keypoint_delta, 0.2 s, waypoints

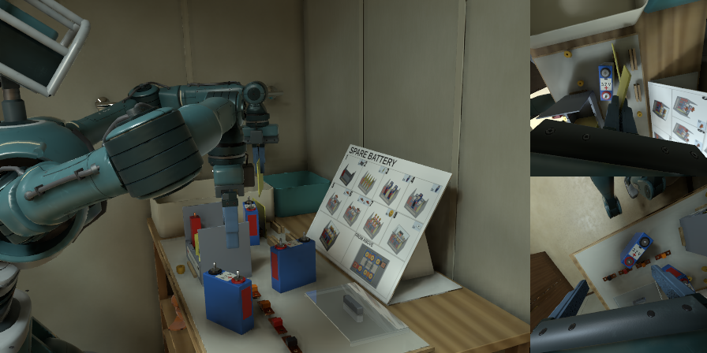R -74 287 814, -1 100 0, -13 0 99, 110. L -28 294 1324, 1 100 0, 100 -1 -9, 2. Base. Camera 1289, -1 23 97, 100 5 0

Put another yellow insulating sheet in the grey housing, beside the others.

R500500500 L471495460492500494504500503 B500500500
